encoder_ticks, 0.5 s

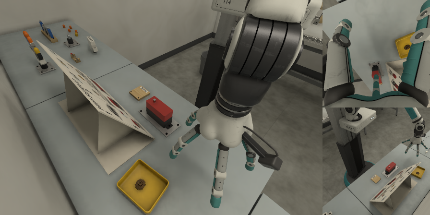R joints -14 49 91 0 40 95, 627 143 985, 0 0 -100, 17 -99 0, 158, tips 0 -90 147, 113 -36 129, 53 73 147, -53 73 147, -112 -36 129. Torso joints 853. Base. Camera 862 157 1334, -57 -39 -73, -59 81 3
1888,2606,3079,2047,2507,3125,158,0,-90,147,113,-36,129,53,73,147,-53,73,147,-112,-36,129,853,0,0,2048

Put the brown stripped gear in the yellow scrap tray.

done
